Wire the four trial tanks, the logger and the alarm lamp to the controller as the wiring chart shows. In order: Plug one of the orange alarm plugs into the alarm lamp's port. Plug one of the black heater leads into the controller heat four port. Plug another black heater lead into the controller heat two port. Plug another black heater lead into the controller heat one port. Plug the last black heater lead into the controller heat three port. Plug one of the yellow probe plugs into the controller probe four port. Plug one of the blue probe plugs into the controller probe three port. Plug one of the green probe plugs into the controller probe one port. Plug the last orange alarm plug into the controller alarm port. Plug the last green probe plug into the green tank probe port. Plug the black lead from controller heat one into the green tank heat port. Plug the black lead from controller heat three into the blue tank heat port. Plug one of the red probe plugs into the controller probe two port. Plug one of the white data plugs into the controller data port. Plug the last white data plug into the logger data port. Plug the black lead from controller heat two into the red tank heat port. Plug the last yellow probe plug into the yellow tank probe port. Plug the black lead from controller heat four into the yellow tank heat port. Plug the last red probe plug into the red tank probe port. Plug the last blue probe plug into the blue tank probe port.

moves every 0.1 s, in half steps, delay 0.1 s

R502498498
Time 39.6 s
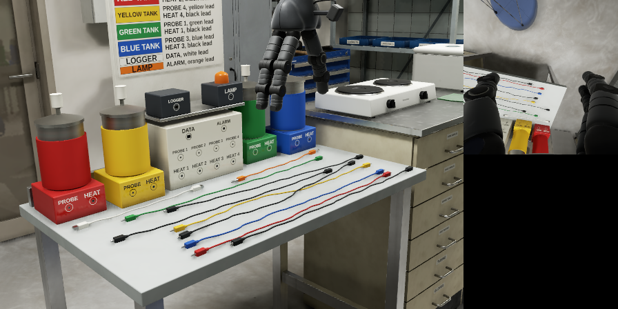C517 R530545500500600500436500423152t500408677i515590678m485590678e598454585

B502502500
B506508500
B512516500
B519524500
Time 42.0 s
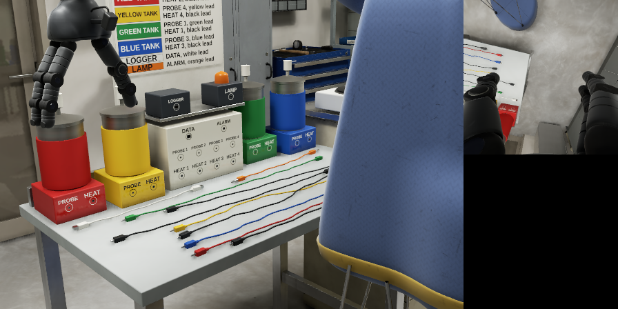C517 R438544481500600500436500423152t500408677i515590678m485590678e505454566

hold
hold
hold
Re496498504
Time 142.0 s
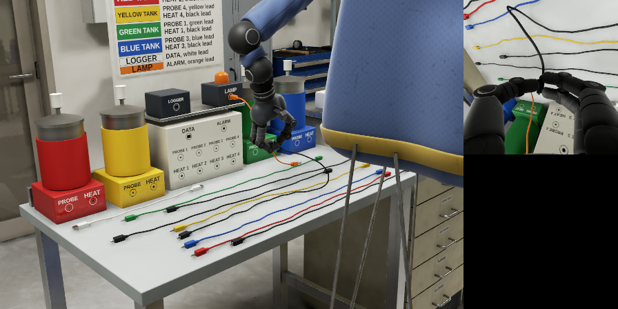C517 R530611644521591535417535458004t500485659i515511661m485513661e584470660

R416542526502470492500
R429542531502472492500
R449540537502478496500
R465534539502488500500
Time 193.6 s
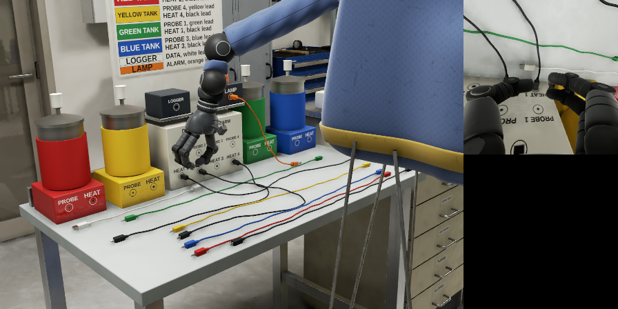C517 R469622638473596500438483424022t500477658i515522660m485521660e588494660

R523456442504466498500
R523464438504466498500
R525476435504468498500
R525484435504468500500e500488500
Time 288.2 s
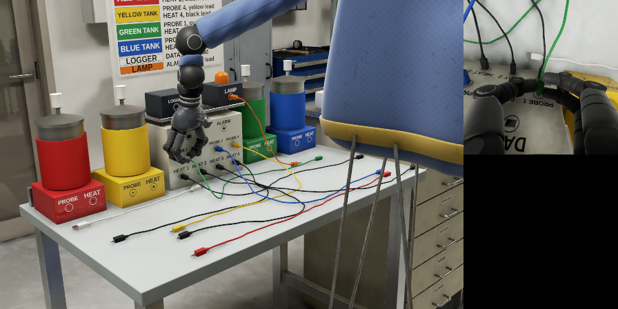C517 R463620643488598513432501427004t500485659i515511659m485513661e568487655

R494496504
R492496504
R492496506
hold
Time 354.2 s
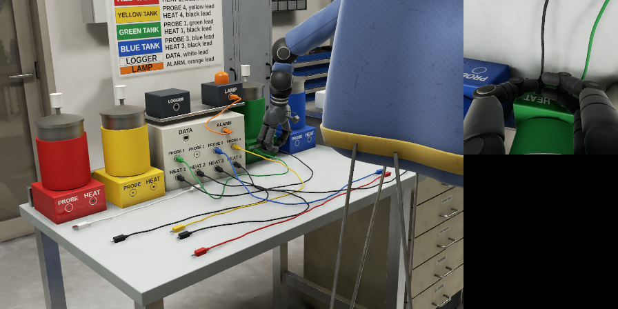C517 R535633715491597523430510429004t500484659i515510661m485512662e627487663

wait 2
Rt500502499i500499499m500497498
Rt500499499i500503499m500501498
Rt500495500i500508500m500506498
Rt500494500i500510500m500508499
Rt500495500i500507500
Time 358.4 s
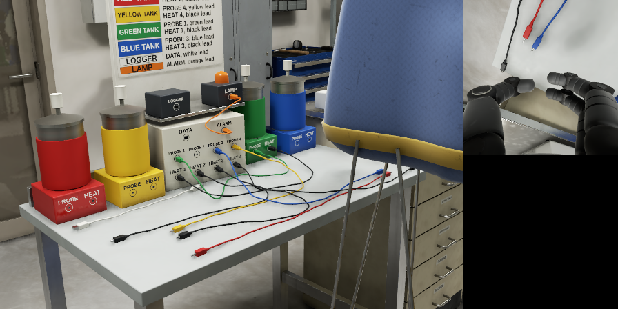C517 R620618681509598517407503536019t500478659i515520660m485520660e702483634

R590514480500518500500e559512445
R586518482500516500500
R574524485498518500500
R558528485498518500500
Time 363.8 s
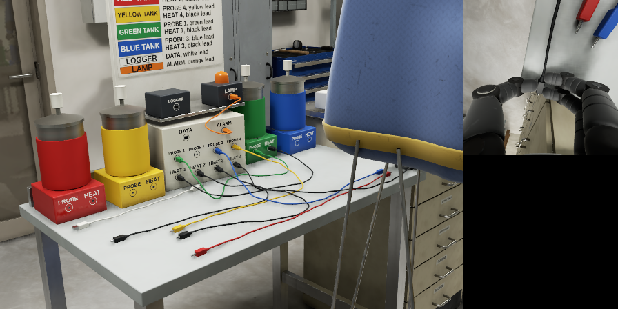C517 R647643677512599512419502558008t500484659i515514660m485514660e708485629

Rt500506497i500496498m500495498
R500498496502498500500t500508496i500495497m500493497
hold
R502498496500500500500i500495498
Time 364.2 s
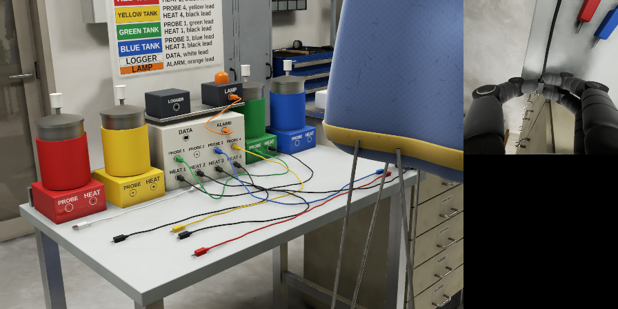C517 R647643677511598513418502558006t500485658i515513659m485514660e709485628

R500498498
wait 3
Rt500503498i500498499m500497498
Rt500498499i500503500m500502499
Rt500495500i500506501m500505500
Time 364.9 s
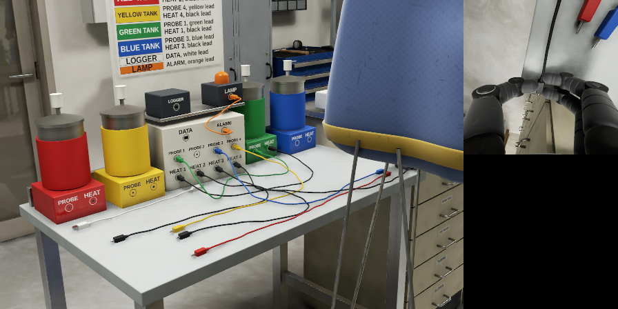C517 R647643677511599513418502558006t500484658i515513659m485514660e709485628

Rt500495501i500507501m500506501
Rt500496501i500506502
Ri500506502
Rt500499500
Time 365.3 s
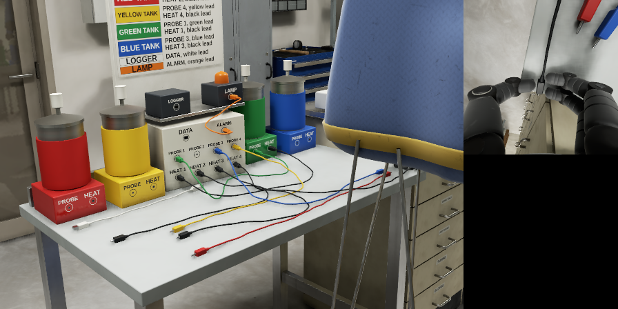C517 R647643677511599513418502558017t500479659i515518659m485520660e709485628

Rt500501500
Rt500501500i500504502m500499500
hold
R500498496
Ri500504503
R498498496
R496498494i500503503
R496498494
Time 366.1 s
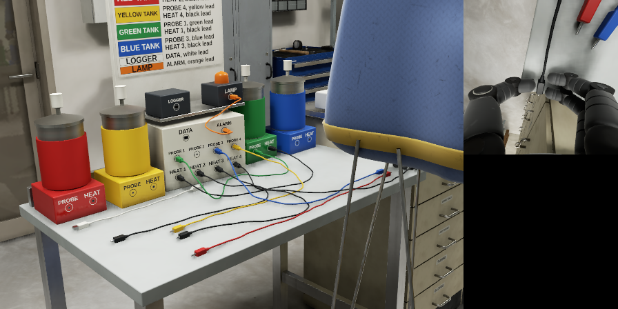C517 R646643677511599513418502558017t500480659i515520660m485519660e709485628

hold
R498498496i500502502
hold
hold
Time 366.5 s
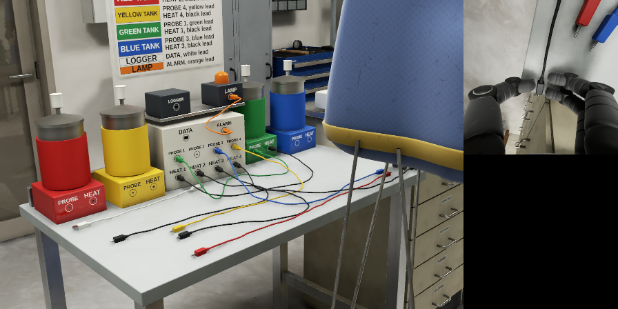C517 R646643676511599513418502558017t500480659i515520660m485519660e709485628

Ri500501502m500499500
Rt500505500i500495500m500495500
Rm500495500
Ri500495500m500495500
Rt500503500i500495500m500495500
Rt500498500i500495500m500500499
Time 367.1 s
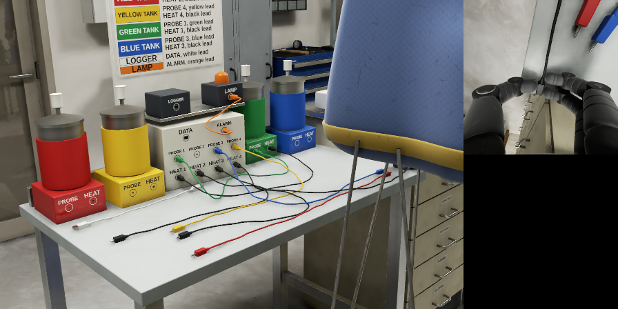C517 R646643676511599513418502558009t500484659i515516660m485515660e708485629

Ri500495500m500501499
Ri500495500
Ri500495500
Rt500501500i500499500
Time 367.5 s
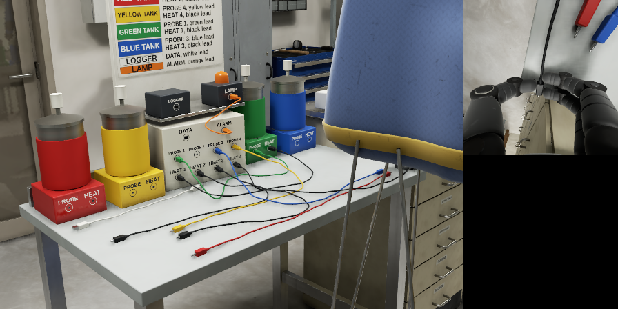C517 R646643676511599513418502558008t500482659i515511660m485515660e708485629

Rt500504498i500499499m500498499
Rt500507497i500497498m500495498
Rt500508496i500495497m500494497
R500494498
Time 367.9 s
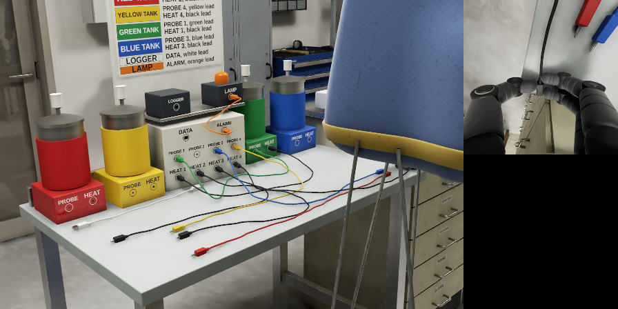C517 R646643676511599513418502558006t500483658i515510660m485514660e708485629

R500488498t500507497m500494498
R500478498i500494497
R498464496500498500500
R498452496500494500500m500494498
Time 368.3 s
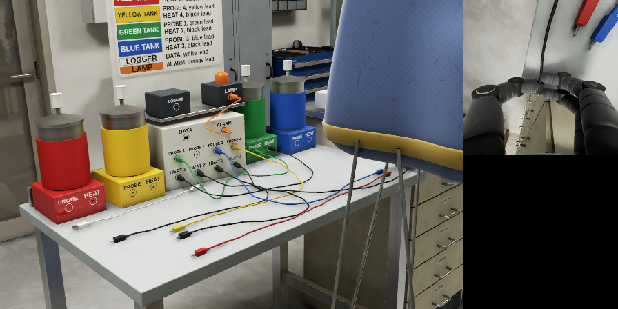C517 R646641676511599513418502558005t500484658i515510660m485513659e710484627

R492430498500490500500
R484406504500488500500
R474408509502484500500
R472432511502480500500
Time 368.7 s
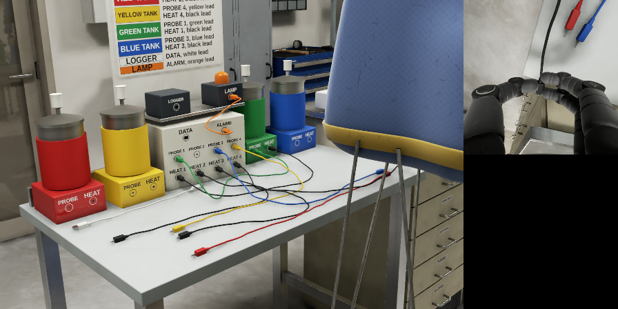C517 R644627677510599514415501552004t500484658i515510660m485513660e716483621

R472458515500474500500
R468474519500470500500
R466484521500468500500
R464488525502466500500
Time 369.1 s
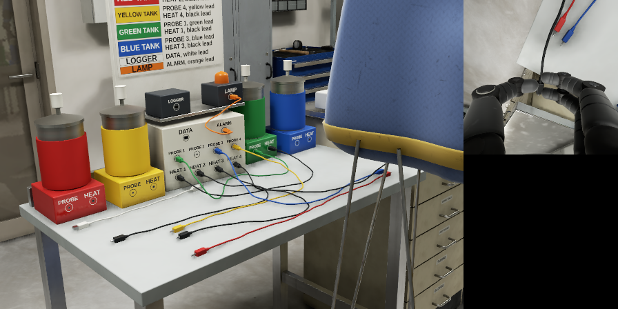C517 R638616680507598516407501536004t500484658i515510660m485513660e717483620

R461488527502466500500
R459488529502468500500
R457488533502468502500
R457490533502466502500
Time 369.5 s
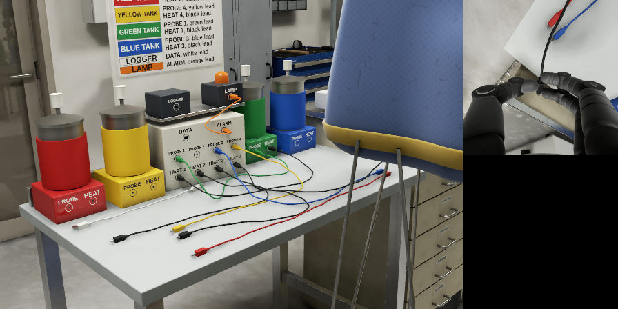C517 R629615687503598518401501511004t500484658i515510660m485513660e713482625

R455494535502466502500
R449494537502466502500
R447498539502468502500
R445506541502466500500
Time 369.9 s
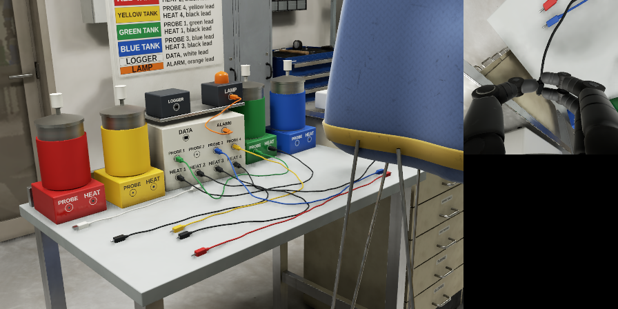C517 R619614695497598519401499486004t500484658i515510660m485513660e707482630

R443512547502466500500
R441516555502468502500
R441518559502468502500
R445522557502466502500
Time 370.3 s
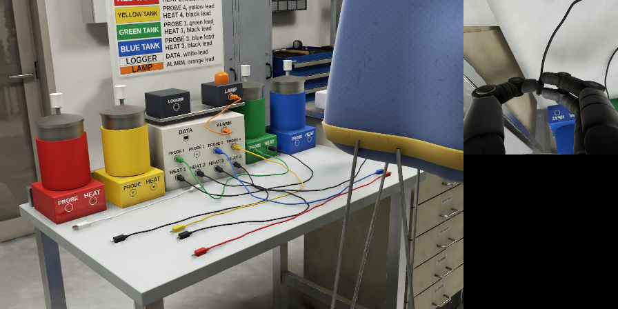C517 R606617706492598518408499462004t500484658i515510660m485513660e696483639

R447524555502470502500
R451524551504474502500e433508539
R455526545504482502500
R457528543502490502500
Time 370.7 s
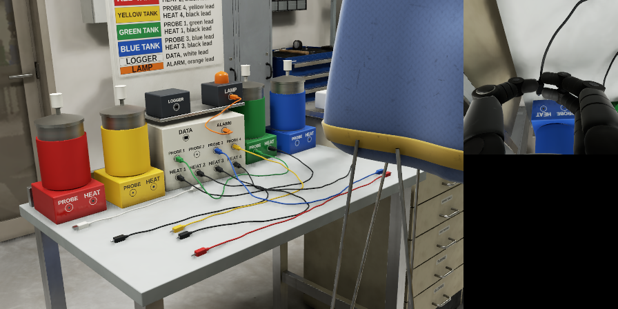C517 R595623718487598515419499442004t500484658i515510660m485513660e682485647

R461532539
R463530537502498500500
R467524533502498500500
R473516529502498500500
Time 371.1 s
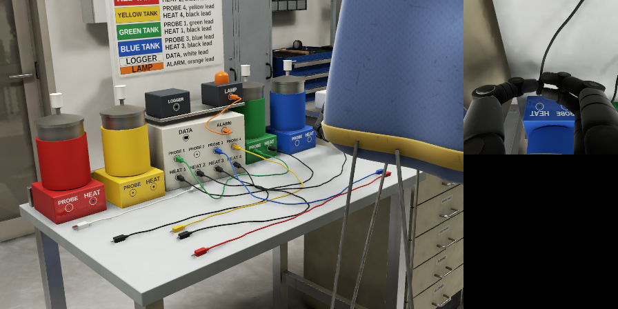C517 R585631728486598515422498437004t500484658i515510660m485513660e668488653

R478510524
R480504518
R486500510
R492498506
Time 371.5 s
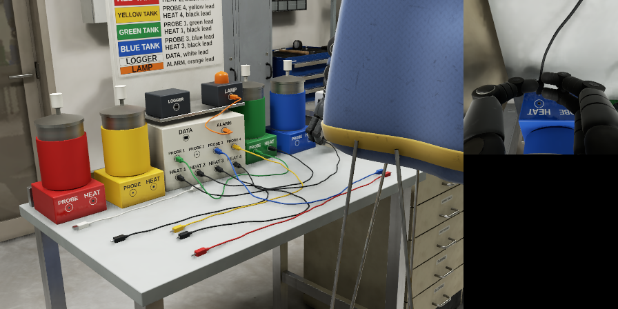C517 R580634734486598515423499437004t500484658i515510660m485513660e660491656

hold
hold
hold
hold
hold
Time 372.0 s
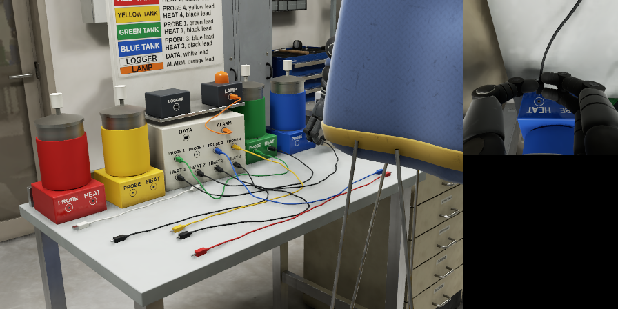C517 R579634735486598516423499437004t500484658i515510660m485513660e659491657

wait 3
R500494500500498500500
R498494502502496500500
R496494504502494500500
R496494504500494502500
R496494504500494502500
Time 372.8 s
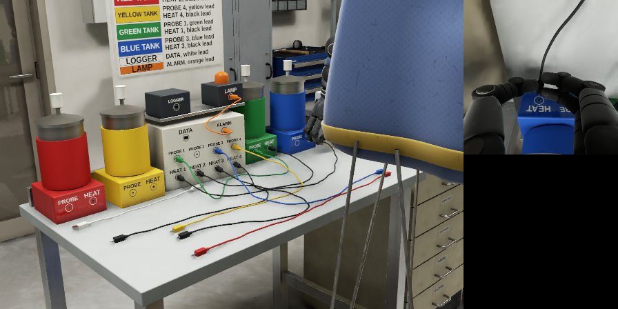C517 R579634736485598516424499435004t500484658i515510660m485513660e658491657

R496494502502494500500e484500504
R496494502502494500500
R496494502
R496496502
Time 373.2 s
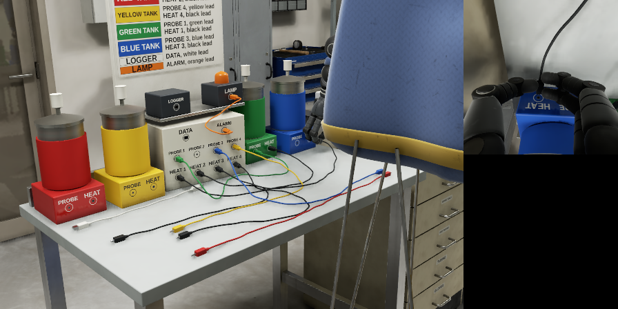C517 R578634738484597516427499431004t500484658i515510660m485513660e657490657

R494496502
hold
R496494500
R496494500
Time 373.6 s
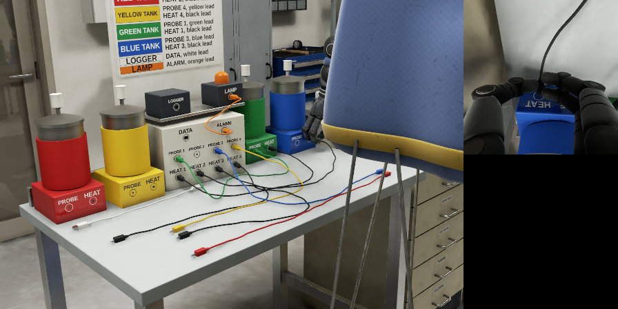C517 R577634738484597515428499431004t500484658i515510660m485513660e656491657

hold
hold
R500496498
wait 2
Rt500511494i500490495m500491495
Rt500514492i500488494m500489494
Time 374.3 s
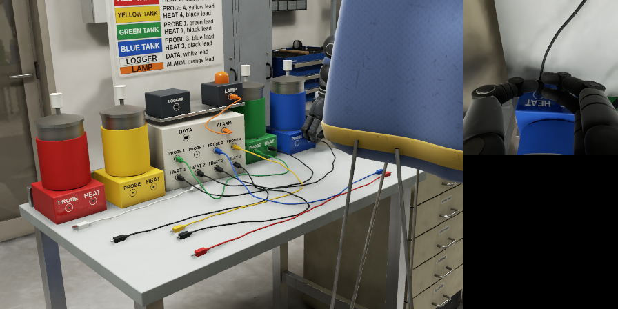C517 R576634739484597516428499431004t500484658i515510660m485513660e655491658

R500494498
R498494500t500515491m500488493
Ri500487493
R498494502
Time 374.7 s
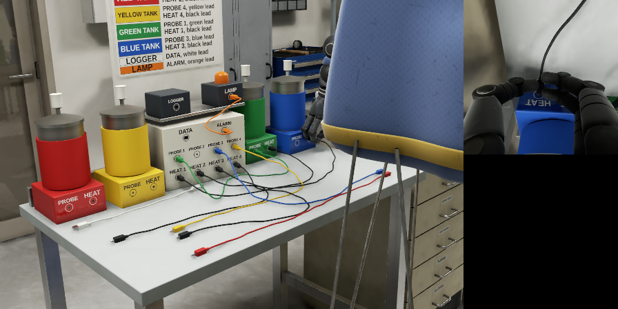C517 R576634739484597516428499431004t500485659i515509660m485513660e655491658

R496496502
R496496504
R496496504
R496496504
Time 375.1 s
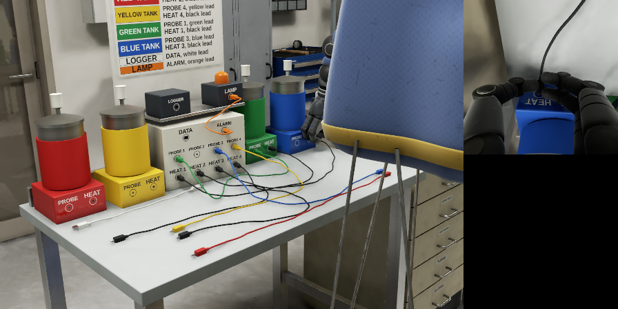C517 R576634740484597515428499431004t500485659i515509660m485513660e654491658

R494496506
hold
R494496506
hold
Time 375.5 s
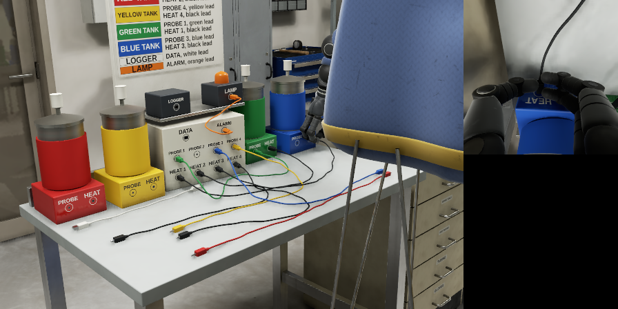C517 R575634740484597515428499431004t500485659i515509660m485513660e653491658

hold
R498496502
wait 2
Rt500512493i500490494m500490495
R498496500t500509495i500492496m500492496
R500496500t500507496i500493497m500494497
R500496498t500506497i500494497m500495498
Rt500505497i500495497m500496498
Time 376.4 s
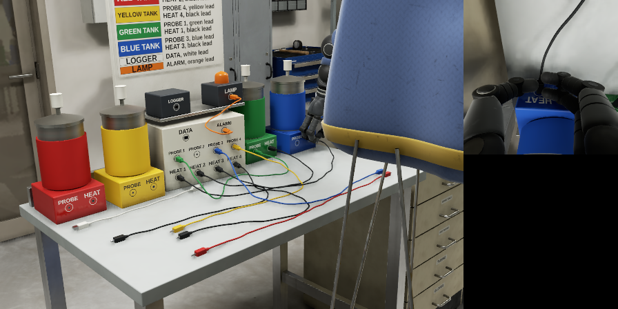C517 R575634741484597516428499431004t500485659i515509661m485513660e653491658

Rt500505498i500496498
Rt500504498m500497499
hold
R502496498i500497498
R504496496
Rt500503499
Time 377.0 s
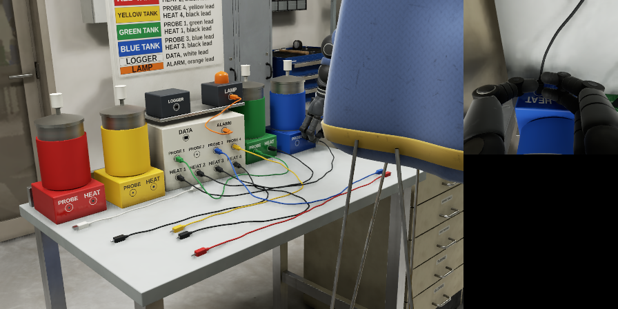C517 R575634741484597516428499431004t500484659i515509661m485513661e653491658

R504496494i500497499m500498499
hold
R504496496t500503498
hold
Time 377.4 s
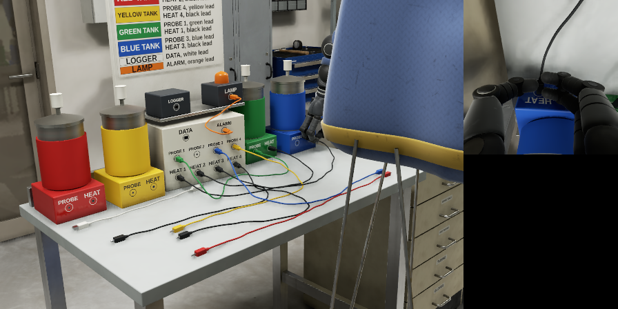C517 R575634740484597516428499431004t500484660i515510661m485513661e654491658

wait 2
Rt500501499i500500499m500500499
Rt500497499i500506499m500503499
Rt500495500i500509499m500506499
Rt500495500i500509499
hold
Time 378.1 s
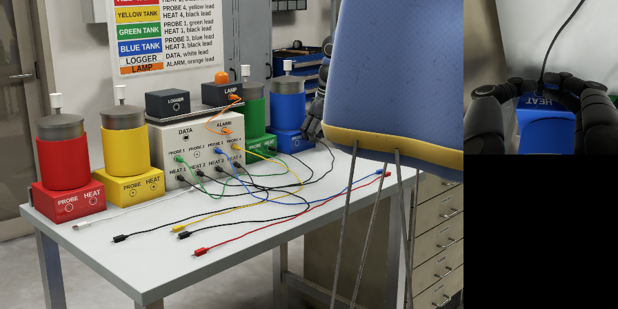C517 R576634740484597516428499431010t500482658i515514660m485516660e654491658

hold
hold
hold
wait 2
R500492496
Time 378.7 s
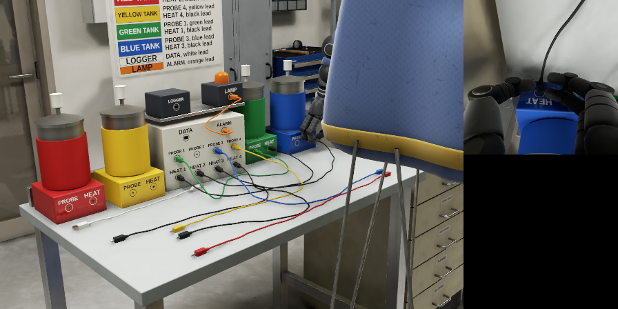C517 R576634740484597516428499431017t500479659i515520660m485519660e654491658

R502488496
R504482494
R506476490
R510470486
